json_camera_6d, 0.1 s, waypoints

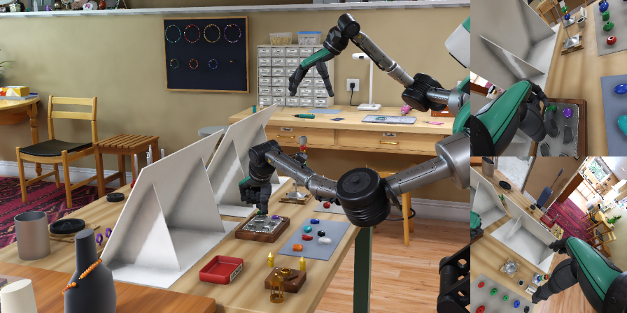R 229 -191 1785, 3 97 24, -94 -6 33, 96, tips 15 -12 123, 21 106 124, 4 106 125, -13 107 122, -28 104 102. L 71 155 1619, 3 97 24, 22 23 -95, 2, tips 18 -34 107, 18 -57 108, 7 -45 63, -11 -43 56, -22 -42 51. Base. Camera 583, -3 -97 -24
{"right": {"position": [0.229, -0.191, 1.785], "rotation": [-0.337, 0.240, -0.911, -0.941, -0.056, 0.333], "gripper": 0.096, "thumb": [0.015, -0.012, 0.123], "index": [0.021, 0.106, 0.124], "middle": [0.004, 0.106, 0.125], "ring": [-0.013, 0.107, 0.122], "little": [-0.028, 0.104, 0.102]}, "left": {"position": [0.071, 0.155, 1.619], "rotation": [0.975, -0.081, 0.207, 0.220, 0.227, -0.949], "gripper": 0.002, "thumb": [0.018, -0.034, 0.107], "index": [0.018, -0.057, 0.108], "middle": [0.007, -0.045, 0.063], "ring": [-0.011, -0.043, 0.056], "little": [-0.022, -0.042, 0.051]}, "base": [0.000, 0.000, 0.000]}

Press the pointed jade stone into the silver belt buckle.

{"right": {"position": [0.229, -0.191, 1.784], "rotation": [-0.337, 0.241, -0.910, -0.941, -0.056, 0.333], "gripper": 0.096, "thumb": [0.015, -0.012, 0.123], "index": [0.021, 0.106, 0.124], "middle": [0.004, 0.106, 0.125], "ring": [-0.013, 0.107, 0.122], "little": [-0.028, 0.104, 0.102]}, "left": {"position": [0.071, 0.155, 1.620], "rotation": [0.975, -0.081, 0.208, 0.221, 0.226, -0.949], "gripper": 0.000, "thumb": [0.018, -0.037, 0.105], "index": [0.019, -0.053, 0.105], "middle": [0.007, -0.044, 0.065], "ring": [-0.010, -0.043, 0.056], "little": [-0.022, -0.042, 0.052]}, "base": [0.000, 0.000, 0.000]}
